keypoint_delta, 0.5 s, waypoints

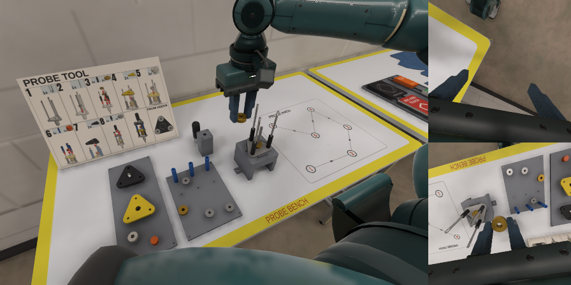R 62 287 371, 0 100 -1, -91 -1 -42, 27. L -433 386 -14, 0 100 0, -74 1 -68, 110. Base. Head -26 46. Camera 1353, 0 72 70, 100 0 0

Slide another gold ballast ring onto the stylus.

R571506557477500490525501513 L500500500 B500500500
